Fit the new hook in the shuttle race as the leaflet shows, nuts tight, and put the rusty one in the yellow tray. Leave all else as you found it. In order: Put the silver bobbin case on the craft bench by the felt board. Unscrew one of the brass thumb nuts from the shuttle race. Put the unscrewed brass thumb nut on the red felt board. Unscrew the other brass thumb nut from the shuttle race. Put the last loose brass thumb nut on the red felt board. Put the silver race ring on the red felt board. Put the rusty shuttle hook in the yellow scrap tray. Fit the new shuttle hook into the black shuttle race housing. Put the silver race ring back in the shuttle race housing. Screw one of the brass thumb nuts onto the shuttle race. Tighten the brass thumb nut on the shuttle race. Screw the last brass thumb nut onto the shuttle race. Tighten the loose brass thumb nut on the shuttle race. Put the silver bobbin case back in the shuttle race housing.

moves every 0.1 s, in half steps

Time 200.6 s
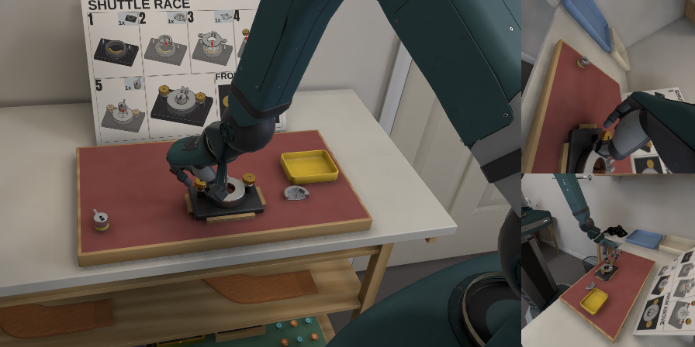C538 R482648433515594530411500546015t515524624i516565625m507543574e524517379

R491498516500500500500i499503501
R505498512500502500500
R509500511500504500500
R509500511t497502500i500501500
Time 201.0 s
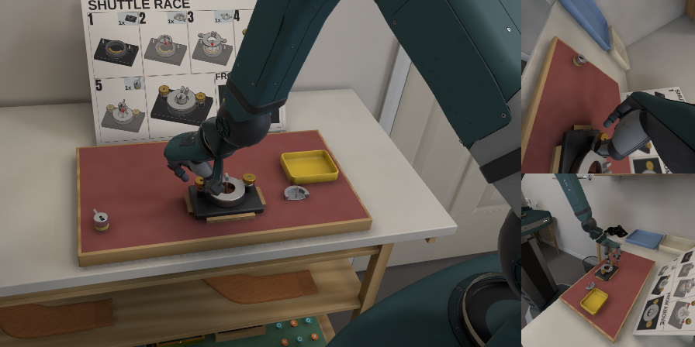C538 R482648436516594530411500546018t517523625i515568626m507543574e524518380

R509500513500502500500
R506500514500502500500t496503500
R502500515500502500500t497504499
R500500515t498504499
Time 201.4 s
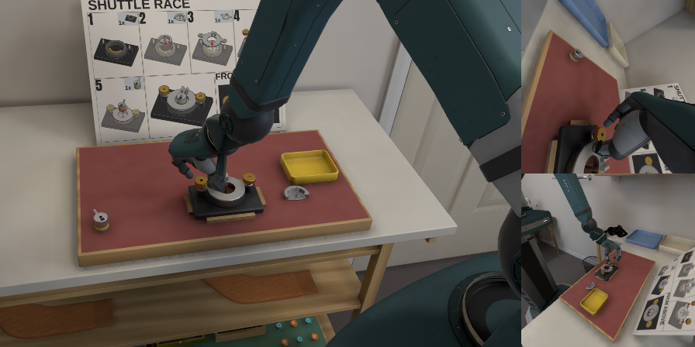C538 R483648438516594530412500548018t515523625i515568626m507543574e525518381

R500500515500502500500t499505499
R502500513t499505499
R507500510500502500500t500505499
R521498493500504500500t501504499
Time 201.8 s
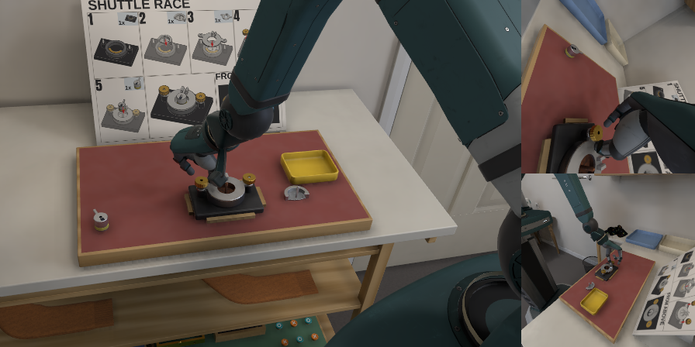C538 R484648441517594529413500549015t513526624i515568626m507543574e526519382

R531498480t502501500
R524498476t502498501
R507500481500498500500t501497501
R495502488
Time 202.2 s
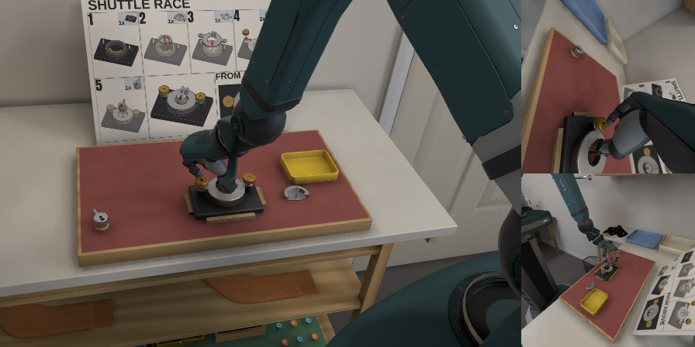C538 R488647437517594529413500550016t515526625i515570626m507543574e527517381

R493502490500498500500
R493500490500498500500
R495500490500498500500
R495500488500498500500i500497499
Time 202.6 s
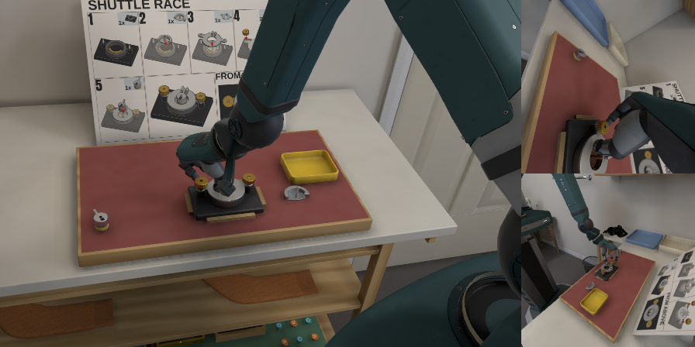C538 R487648436516594530413500549017t515525625i515572626m507543574e526516380

R496500486500498500500i501496499
R498500485i501495499
R500500485500498500500i501494499
R498500487i501492499
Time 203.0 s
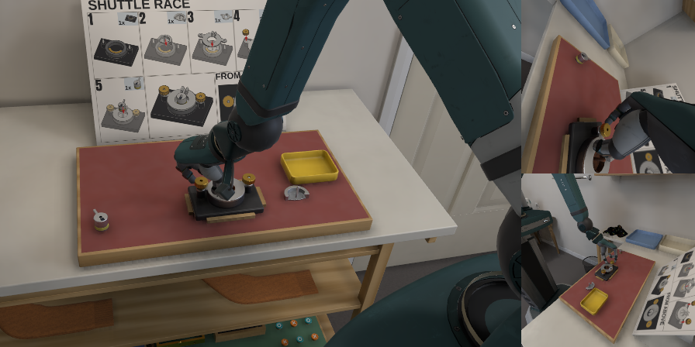C538 R486648434516594530412499548019t515525625i515573626m507543574e526516379

R493500488501496498500
Ri501491499
Ri501492499
Ri501494499
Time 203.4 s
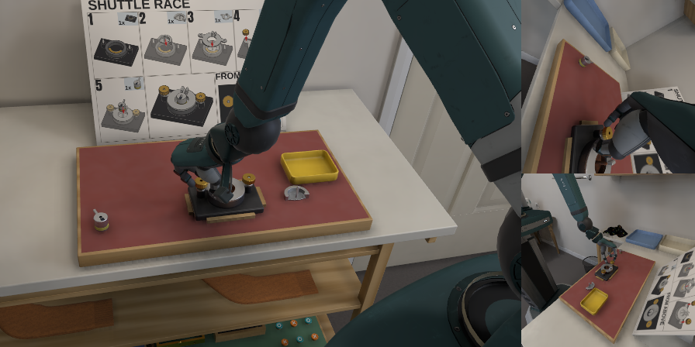C538 R485648432516594531411500546016t515525625i515568625m507543574e525516379

hold
R498500499
R485502508500500500500
R473502515500498500500i500497499
R478500519i499501500
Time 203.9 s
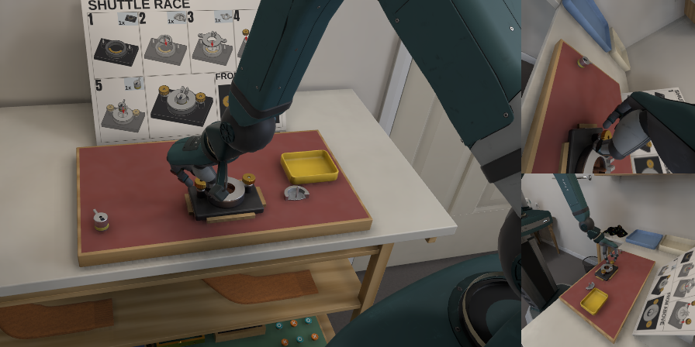C538 R482648433515594530411500546014t515525625i516564625m507543574e524517379

R491498516500500500500i499504501
R504498514500502500500i499505501
R509500513500504500500
R509502513t498502499
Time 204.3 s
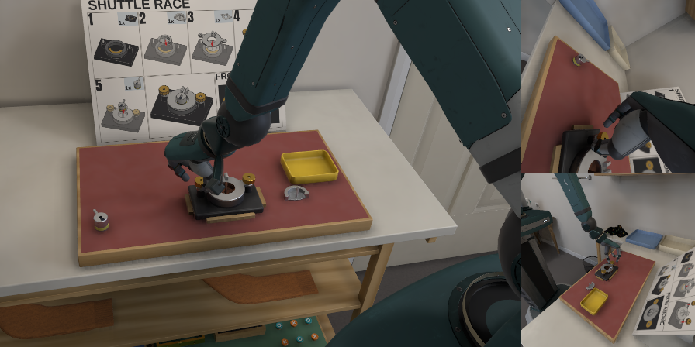C538 R482648436516594530412500547018t517523625i515568625m507543574e525518380

R507500512500502500500t497502499
R505500512500502500500
R504500514t497503499
R502500515500502500500t497504499
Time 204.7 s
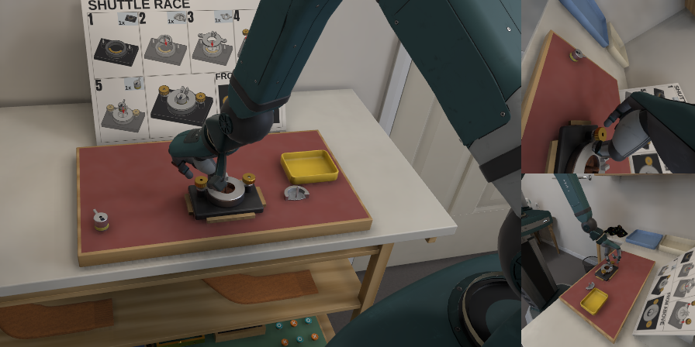C538 R483648438517594530412500548019t515523624i515569625m507543574e525518381

R500500515
R502498513502502501500
R508498509t500504500
R521500493500504500500t501502500
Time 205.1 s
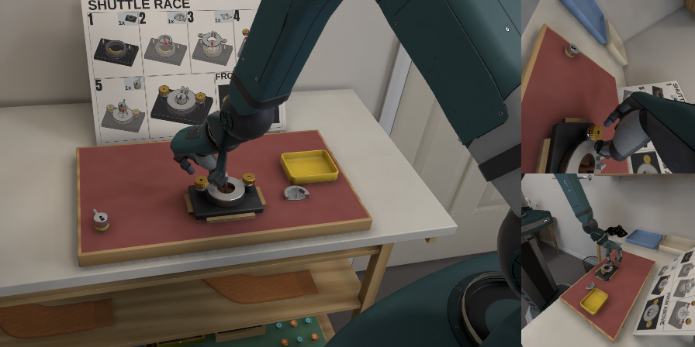C538 R484648441517594530413500549015t513526624i515569625m507543574e526519381

R531500480t502499501
R523498478
R507500483
R495500488500498500500
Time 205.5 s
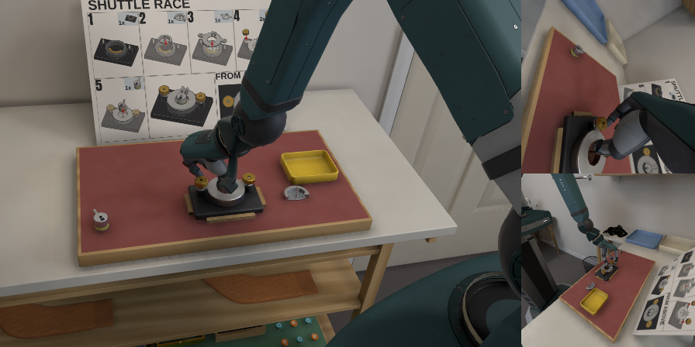C538 R488647437517594530414500550017t515525625i515570626m507543574e527517381

R493500490
R493500490500498500500i501498500
R493500490500498500500i501497500
R493500488i501496499
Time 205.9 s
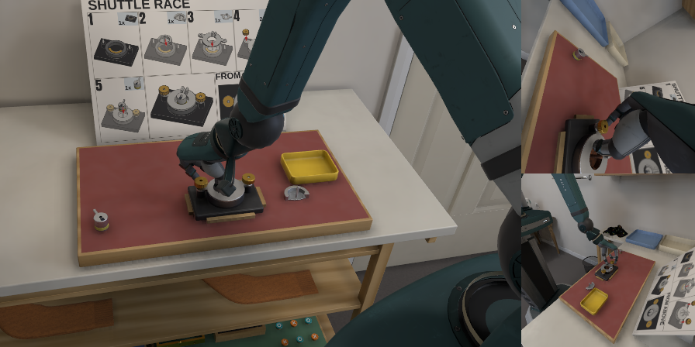C538 R487648436516594530413499549018t515525625i515572626m507543574e526517380

R496500486500498500500
R498500485i501495499
R501500484499498498500i501494499
R498500485499496498500i501493499
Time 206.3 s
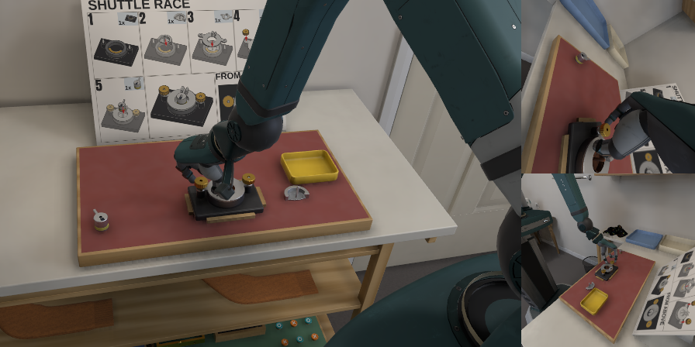C538 R486647434516594530412499548018t515525625i515573626m507543574e526516379

R491502487i501491499
R479502500500496500500
R469500512i501492499
R476498518i500498499
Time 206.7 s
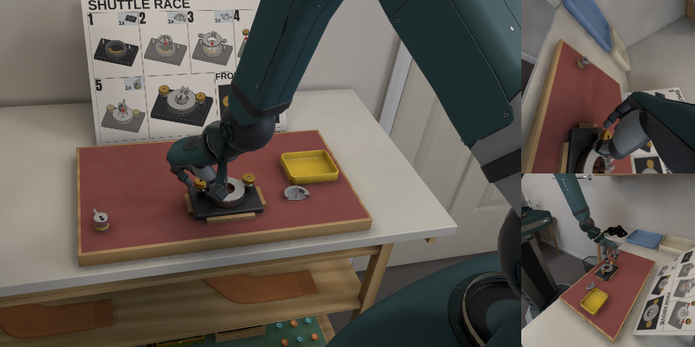C538 R482648433516594530411500546014t515525625i516565625m507543574e524517379

R491498516i499503500
R503500511500502500500i499505501
R507500512
R509500513500502500500t497502499
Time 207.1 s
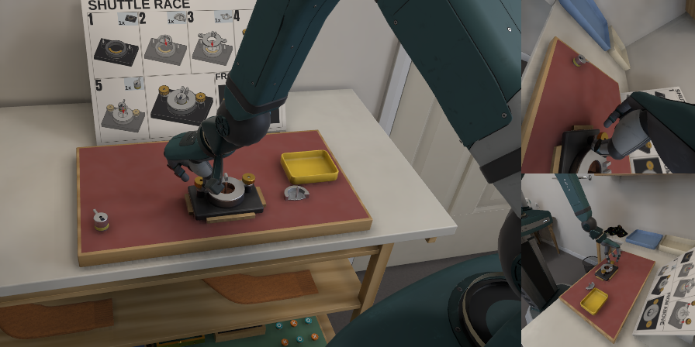C538 R482647436516594530411500547018t517523625i515568626m507543574e524518379

R509500513502502501500
R507500512502502501500
R502500513500502500500t499503499
R500500513
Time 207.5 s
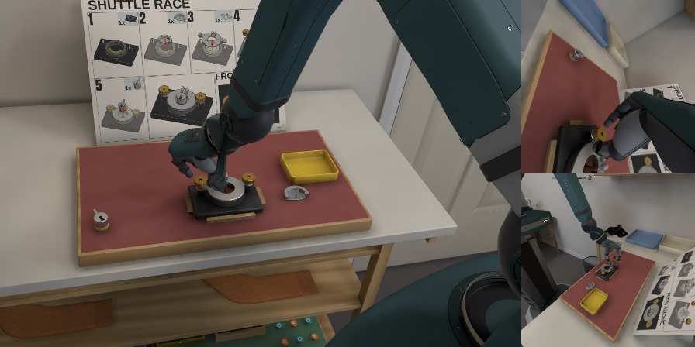C538 R483647439517594530412500548018t514523624i515569626m507543574e525518381

R500500513500502500500
R502500513t501503500
R506500508500504500500t501503500
R509500492500502500500
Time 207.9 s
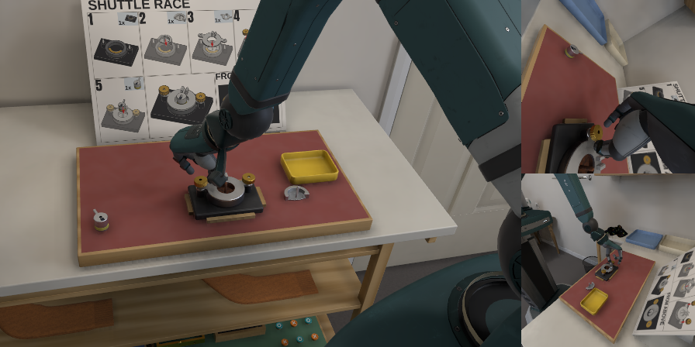C538 R484648441517594530413500549015t514526624i515569626m507543574e526519381

R509498478500498500500t501500500
R503498476t501498500
R499500483500498500500
hold
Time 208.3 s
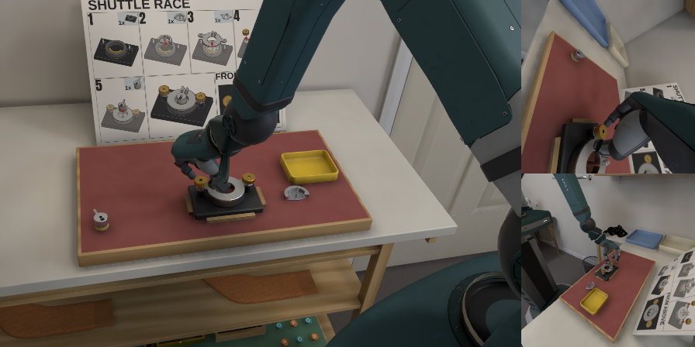C538 R484647437516594530412500548016t515526624i515569626m507543574e526517380

hold
R501500498
hold
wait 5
R498500501
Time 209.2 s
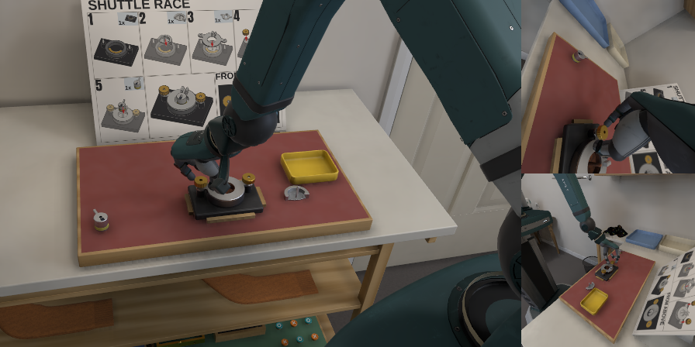C538 R484647436516594530412500548017t515525624i515569626m507543574e526517380

R497502503
hold
hold
hold
Rt500504501i500494500
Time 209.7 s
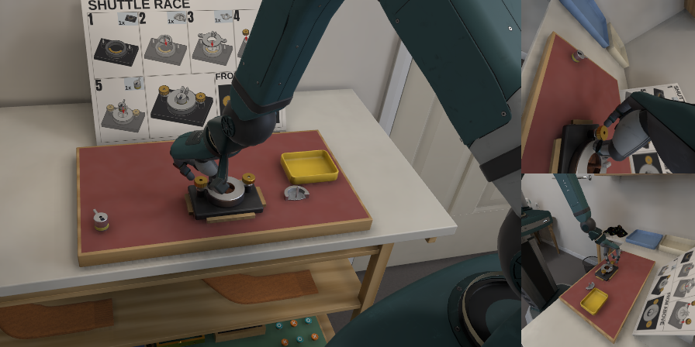C538 R484648437516594530412500548017t515525624i515569626m507543574e525517380

hold
Rt500505500i500493499
Ri501493500
Ri500497499
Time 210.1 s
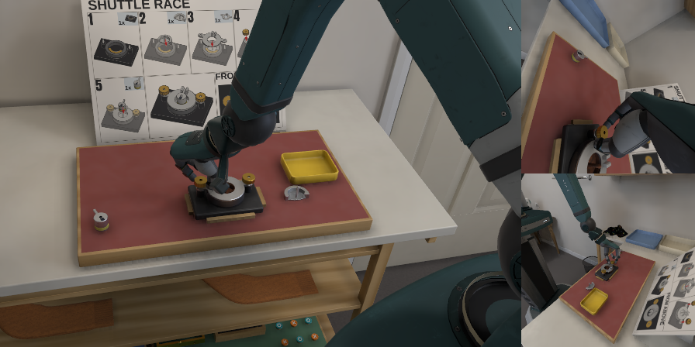C538 R484648437516594530412500548011t515528625i515563626m507543574e525517380

Rt501506498i501494498m500500499
Rt501511498i501491497m500500497
Rt501513497i502489497
Rm500500497
